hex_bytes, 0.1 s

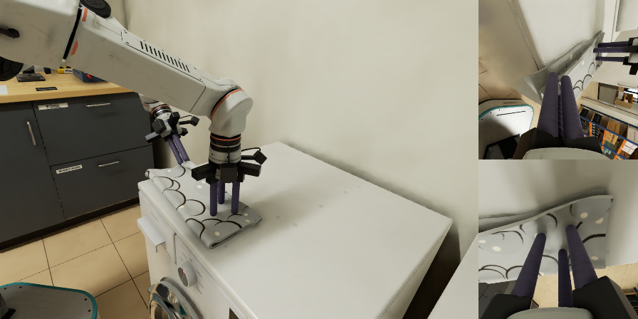R -15 377 509, 0 100 1, 96 0 -30, 40. L -146 367 725, 50 62 -61, 39 -79 -48, 8. Camera 406, 3 44 90, 100 -6 0

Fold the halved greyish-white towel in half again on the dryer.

800800800800800800A708047E6806800800800F53
